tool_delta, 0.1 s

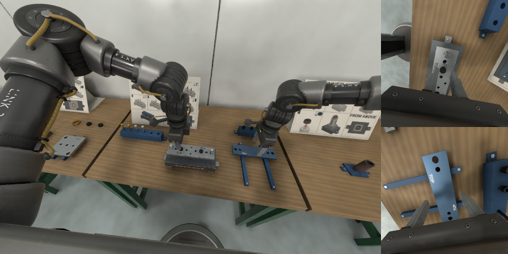R 322 507 362, 0 100 0, 14 0 99, 76. L -47 441 330, 0 100 0, 14 0 99, 28. Base. Camera 578, 0 72 70, 100 0 0

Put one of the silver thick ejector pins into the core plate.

R501500500 L529516489500500500503
